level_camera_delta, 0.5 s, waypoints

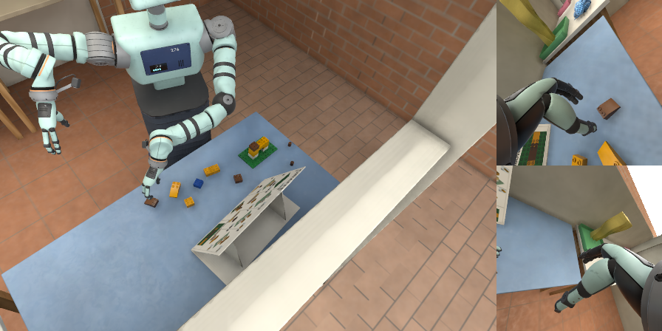R -501 754 577, 0 100 0, 2 0 -100, 81, tips 13 -10 103, 18 89 104, 3 89 105. L -295 1054 582, 0 100 1, 37 -1 93, 49, tips 12 -9 105, 18 -70 106, 3 -70 105. Camera 1156, 5 83 55, 100 -6 0

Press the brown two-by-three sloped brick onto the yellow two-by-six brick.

R501500500t500500500 L481550488499497500501t500501499i500500500m500500500
